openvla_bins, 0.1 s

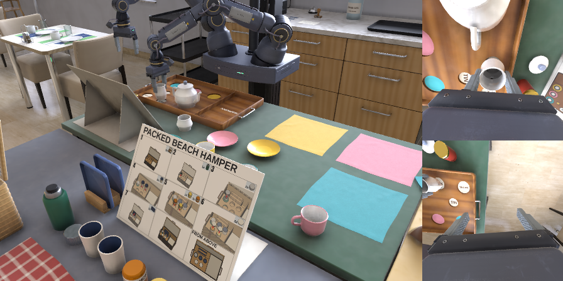R -434 -468 1777, 3 86 51, -87 -22 43, 110. L -252 -257 1690, 3 86 51, -64 41 -65, 51. Base. Camera 711, -3 -86 -51

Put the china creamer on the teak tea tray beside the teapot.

128 128 128 128 128 128 255 128 129 129 128 128 128 96 128 128 128
